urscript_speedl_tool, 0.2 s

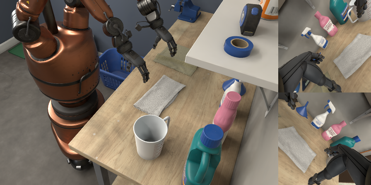R 0 644 741, 1 100 -1, 82 -1 -58, 81, tips 13 -10 103, 18 88 105, 4 89 105, -11 90 102. L 119 642 903, 1 100 0, -82 1 58, 81, tips 13 11 103, 18 -89 104, 3 -90 106, -11 -90 103. Camera 1705, 1 72 70, 100 -1 0

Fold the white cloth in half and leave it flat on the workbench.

speedl(in_tool([0.002, -0.013, -0.008, 0.04, 0.00, 0.01]), a=5) # right
rq_move(0) # right
set_thumb([0.000, 0.000, 0.000]) # right
set_index([0.000, 0.000, 0.000]) # right
set_middle([0.000, 0.000, 0.000]) # right
set_ring([0.000, 0.000, 0.000]) # right
speedl(in_tool([0.002, 0.012, -0.004, -0.04, 0.00, 0.00]), a=5) # left
rq_move(0) # left
set_thumb([0.000, 0.000, 0.000]) # left
set_index([0.000, 0.000, 0.000]) # left
set_middle([0.000, 0.000, 0.000]) # left
set_ring([0.000, 0.000, 0.000]) # left
